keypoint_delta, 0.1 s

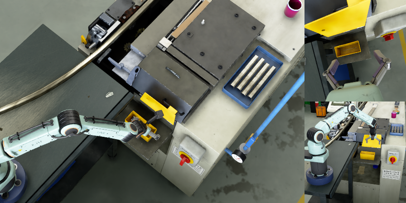R 119 1793 640, 26 90 34, 78 2 -63, 92. Camera 1992, 7 92 38, 100 -8 0

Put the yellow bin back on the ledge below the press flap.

R474462503489509486488507485
